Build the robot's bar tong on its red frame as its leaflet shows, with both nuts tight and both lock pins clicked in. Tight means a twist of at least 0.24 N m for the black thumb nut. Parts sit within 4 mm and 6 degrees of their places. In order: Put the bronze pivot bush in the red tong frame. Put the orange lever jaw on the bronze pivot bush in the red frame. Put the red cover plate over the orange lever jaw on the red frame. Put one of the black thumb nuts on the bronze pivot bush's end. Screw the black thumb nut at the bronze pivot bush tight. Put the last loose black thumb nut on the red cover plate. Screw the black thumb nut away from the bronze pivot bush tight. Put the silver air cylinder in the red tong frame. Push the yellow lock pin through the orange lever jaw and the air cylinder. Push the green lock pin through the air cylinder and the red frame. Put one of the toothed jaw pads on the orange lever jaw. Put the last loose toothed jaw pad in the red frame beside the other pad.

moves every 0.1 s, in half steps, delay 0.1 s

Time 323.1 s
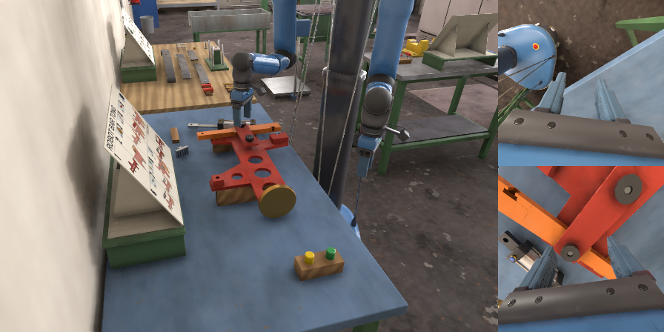C531 R491651585500600500453500412078e538607648 L582652492500600500446500416046e612608565

B516517426
B516518426
B516517427
R502500499501500502500 B515516430
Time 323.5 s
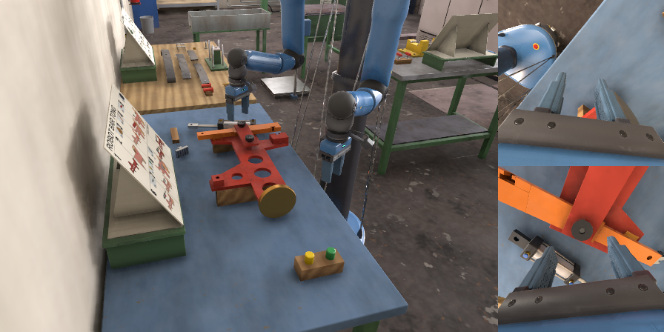C531 R487651597500600500434500425078e547607647 L554652486500600500428500431046e600608549

B514515436
B512514444
B510511453
B507509463
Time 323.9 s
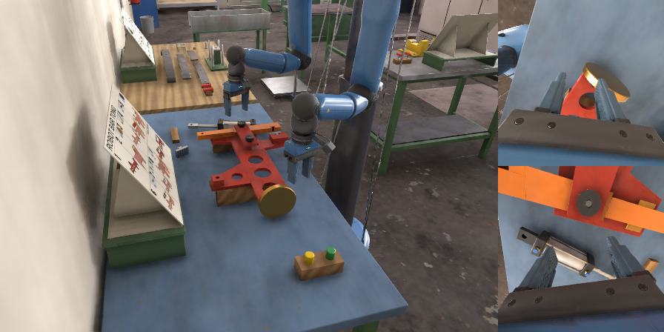C531 R486651606500600501422500438078e554607645 L532652485500600500417500445046e589608539

B505506475
B502503488
hold
hold
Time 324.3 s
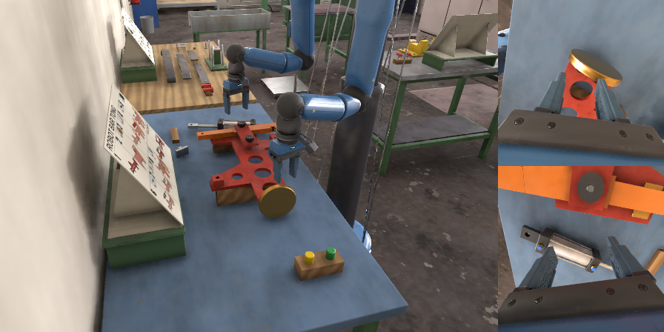C531 R486651608500600501419500442078e556607644 L527652485500600500414500449046e585608537

hold
hold
hold
R497508514500482500500
